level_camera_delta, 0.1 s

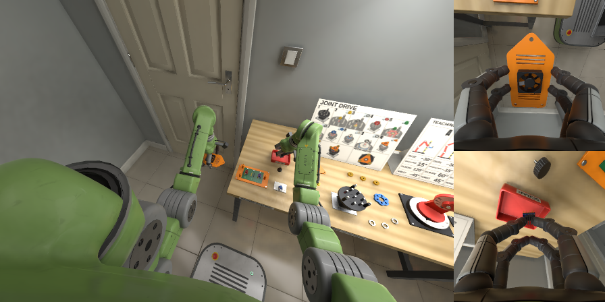R 289 635 498, -7 93 37, -98 0 -18, 7, tips 19 -11 145, 18 12 146, -18 4 145, -18 -5 145. L -80 600 427, 0 100 0, -31 0 -95, 67, tips 18 42 146, 18 -40 147, -18 -41 146, -18 42 147. Base. Camera 710, 0 79 62, 100 0 0

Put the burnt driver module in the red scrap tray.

R508511506500501500493t499528484i501457468m500463471r500539471 L500500500500500500485t500486498i500521496m500521497r500478496 B500500500
